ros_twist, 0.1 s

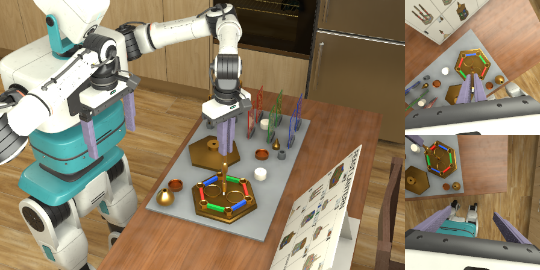R 289 -97 1168, 0 0 -100, 0 -100 0, 128. L 490 124 1081, 0 0 -100, -28 -96 0, 9. Base. Camera 1096 -835 1997, -46 65 -61, 82 57 -1

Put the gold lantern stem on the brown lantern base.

right_twist: {linear: {x: 0.000, y: 0.000, z: 0.000}, angular: {x: 0.00, y: 0.00, z: 0.00}}
right_gripper: {position: 0.128}
left_twist: {linear: {x: 0.005, y: -0.005, z: -0.010}, angular: {x: 0.00, y: 0.00, z: 0.00}}
left_gripper: {position: 0.000}
cmd_vel: {linear: {x: 0.000, y: 0.000}, angular: {z: 0.00}}
